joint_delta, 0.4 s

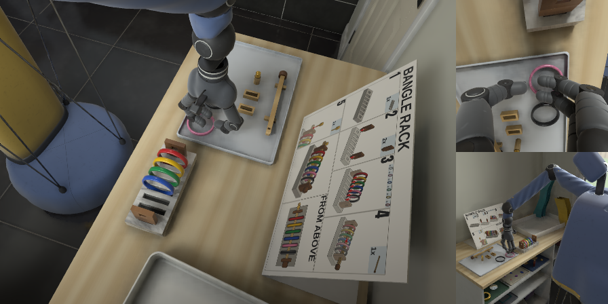R joints 104 18 -127 102 -56 7 0, 734 -45 29, 0 0 -100, -99 14 0, 15, tips 0 -19 159, 15 18 160, -15 18 160. Torso joints 706. Base. Camera 900 -469 678, -13 48 -86, 93 36 6

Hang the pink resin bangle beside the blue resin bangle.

R498500499498501499498501t500500500i500500500m500500499 B500500500
